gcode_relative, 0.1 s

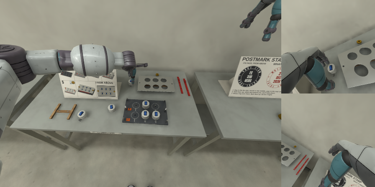R 669 -466 490, 0 0 -100, 100 0 0, 119, tips 21 -14 152, 30 130 154, 6 130 155. L 754 96 116, -1 0 -100, -98 -21 1, 68, tips 21 -14 154, 30 -102 155, 5 -102 155. Base. Head 3 50. Camera 144 4 662, 64 3 -77, 4 -100 0

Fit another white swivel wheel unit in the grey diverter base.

T2 G91 G1 X12.7 Y5.3 Z-6.4 A0.1 B0.1 C-0.6 S67.8
